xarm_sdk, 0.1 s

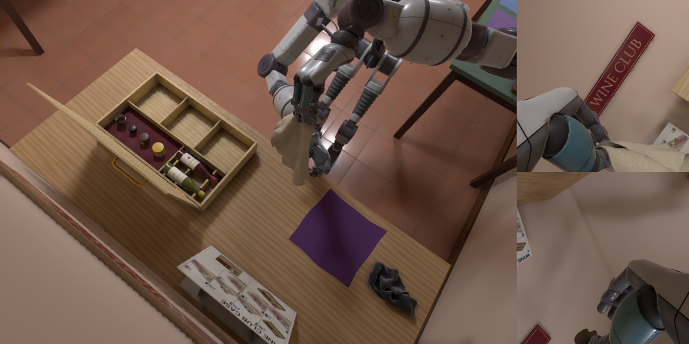R 789 87 1161, 82 -8 57, 10 99 0, 36, tips 22 30 153, 30 86 155, 6 86 155. L 859 40 1515, 44 31 -84, -89 22 -39, 0, tips 21 -50 152, 30 -69 154, 6 -67 153. Base. Camera 1327 168 2197, -37 -18 -91, -59 81 8
right.set_servo_cartesian([788.9, 86.6, 1161.2, -0.4, 55.1, -6.1])
right.set_gripper_position(255)
right.move_thumb(21.5, 29.9, 153.1)
right.move_index(29.5, 85.8, 154.5)
right.move_middle(5.9, 86.1, 154.6)
left.set_servo_cartesian([859.5, 39.7, 1515.1, -155.2, 21.9, -94.1])
left.set_gripper_position(0)
left.move_thumb(21.5, -50.2, 152.1)
left.move_index(30.1, -68.9, 154.3)
left.move_middle(5.6, -67.4, 153.0)
base.move(0.0, 0.0, 0.0)

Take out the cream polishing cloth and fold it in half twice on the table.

right.set_servo_cartesian([794.5, 89.7, 1166.7, -0.1, 53.1, -5.3])
right.set_gripper_position(257)
right.move_thumb(21.6, 29.6, 153.2)
left.set_servo_cartesian([859.6, 39.7, 1515.3, -155.2, 21.9, -94.1])
left.move_thumb(22.6, -58.8, 149.2)
left.move_index(29.6, -60.9, 151.3)
left.move_middle(5.7, -67.3, 153.0)
